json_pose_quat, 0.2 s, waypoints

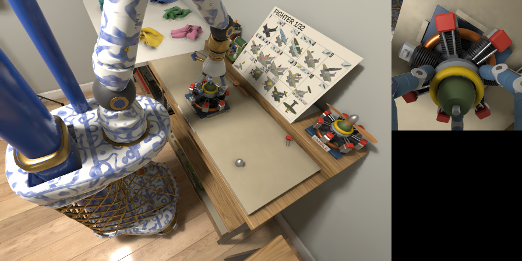R 424 40 937, 1 -1 -100, 100 -1 1, 66, tips 0 -42 146, 36 21 146, -35 21 146. Base. Camera 36 -443 1451, 36 49 -80, 88 -47 10
{"arm": {"position": [0.424, 0.040, 0.937], "rotation": [0.006, 0.710, 0.704, -0.002], "gripper": 0.066, "thumb": [0.000, -0.042, 0.146], "index": [0.036, 0.021, 0.146], "middle": [-0.035, 0.021, 0.146]}, "base": [0.000, 0.000, 0.000]}

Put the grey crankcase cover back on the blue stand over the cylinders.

{"arm": {"position": [0.424, 0.040, 0.928], "rotation": [0.007, 0.709, 0.705, -0.001], "gripper": 0.052, "thumb": [0.000, -0.036, 0.146], "index": [0.030, 0.018, 0.146], "middle": [-0.029, 0.017, 0.145]}}
